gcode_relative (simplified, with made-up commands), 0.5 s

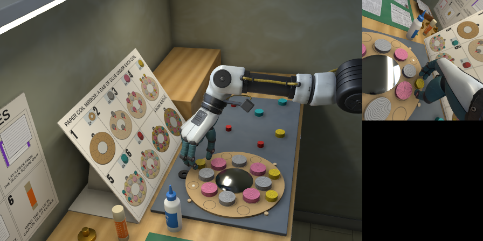R 521 -346 38, 0 0 -100, 75 67 0, 37, tips 15 20 124, 23 73 125, 7 71 125, -10 40 63, -21 39 57. Base. Camera 465 486 684, 10 -84 -53, -99 -8 -7

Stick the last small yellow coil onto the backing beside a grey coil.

G91 G1 X-34.9 Y-22.4 Z17.3 A-0.1 B0.1 C-15.4 S40.2
M100 (thumb) -1.0 -0.7 0.0
M100 (index) 0.1 3.7 0.2
M100 (middle) 0.0 4.0 0.0
M100 (ring) 0.1 -0.5 1.3
M100 (little) -0.1 -0.1 2.3
